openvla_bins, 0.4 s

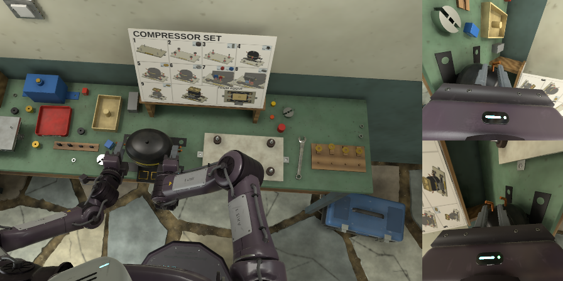R -124 40 1284, 6 -66 75, -3 75 66, 22. L -314 28 1288, 5 -66 75, 3 -75 -66, 22. Base. Camera 1339, 0 -32 -95

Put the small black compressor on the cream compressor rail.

128 121 135 128 128 128 50 128 122 135 128 128 128 52 128 128 128
